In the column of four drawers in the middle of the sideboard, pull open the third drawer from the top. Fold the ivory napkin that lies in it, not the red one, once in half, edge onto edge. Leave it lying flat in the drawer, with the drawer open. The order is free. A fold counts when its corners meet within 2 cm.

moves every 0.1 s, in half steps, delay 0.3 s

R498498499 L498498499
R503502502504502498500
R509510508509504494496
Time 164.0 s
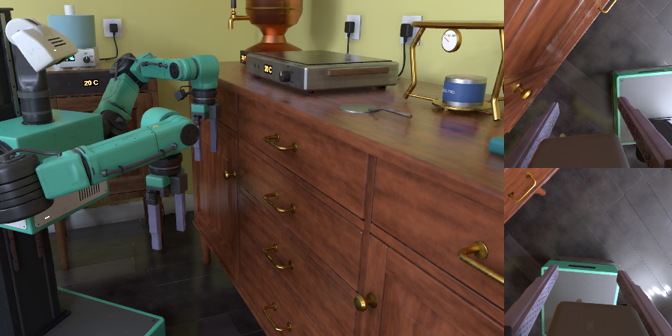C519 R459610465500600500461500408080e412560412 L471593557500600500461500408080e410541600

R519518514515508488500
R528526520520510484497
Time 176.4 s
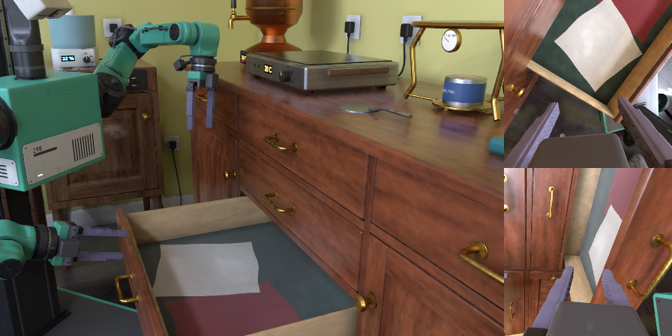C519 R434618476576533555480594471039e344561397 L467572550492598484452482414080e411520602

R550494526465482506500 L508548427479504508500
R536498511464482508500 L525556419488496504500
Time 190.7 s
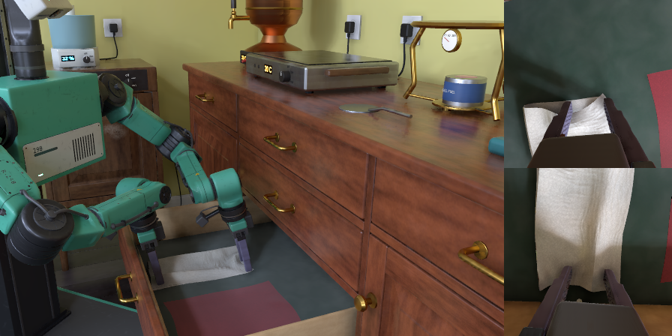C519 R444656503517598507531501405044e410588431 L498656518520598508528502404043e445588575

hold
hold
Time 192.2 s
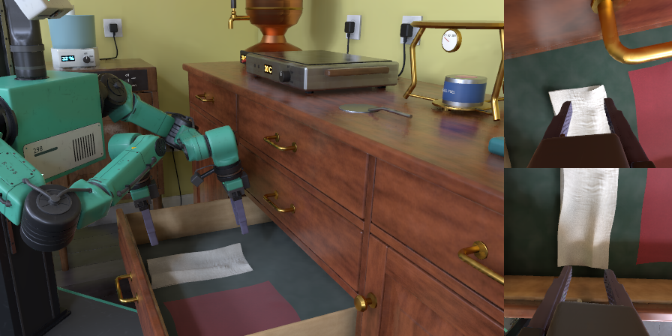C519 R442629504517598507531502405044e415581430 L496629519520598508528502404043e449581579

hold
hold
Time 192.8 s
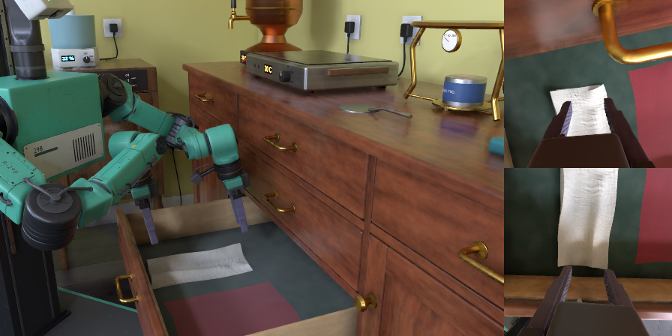C519 R442628504517598507531502405044e416581430 L496628519520598508528502404043e449581579

hold
hold
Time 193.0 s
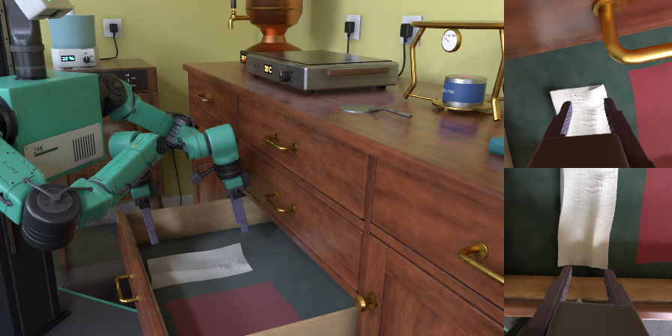C519 R442628504517598507531502405044e416581430 L496628519520598508528502404043e449581579

done
